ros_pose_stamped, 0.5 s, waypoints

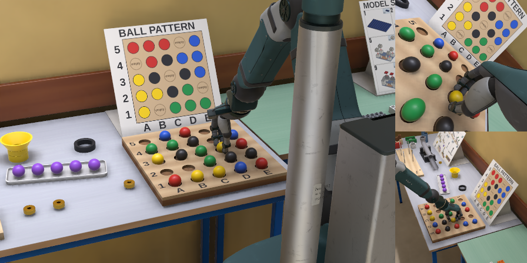R 614 -64 803, 2 -1 -100, 99 -14 3, 25, tips 15 25 125, 24 64 126, 6 65 126. Base. Camera -686 645 1570, 80 -40 -44, -44 -90 1
pose: {position: {x: 0.6143, y: -0.0643, z: 0.8028}, orientation: {x: 0.754, y: 0.657, z: 0.007, w: 0.011}}
gripper: {position: 0.0248}
thumb: {thumb_x: 0.0148, thumb_y: 0.0247, thumb_z: 0.1251}
index: {index_x: 0.0241, index_y: 0.0643, index_z: 0.1259}
middle: {middle_x: 0.0059, middle_y: 0.0646, middle_z: 0.1257}
base: {forward: 0.0000, left: 0.0000, turn_left: 0.000}

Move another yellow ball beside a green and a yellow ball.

pose: {position: {x: 0.6136, y: -0.0630, z: 0.8125}, orientation: {x: 0.753, y: 0.658, z: 0.006, w: 0.009}}
gripper: {position: 0.0082}
thumb: {thumb_x: 0.0158, thumb_y: 0.0340, thumb_z: 0.1229}
index: {index_x: 0.0235, index_y: 0.0590, index_z: 0.1248}
middle: {middle_x: 0.0059, middle_y: 0.0645, middle_z: 0.1246}
base: {forward: -0.0003, left: 0.0000, turn_left: 0.000}
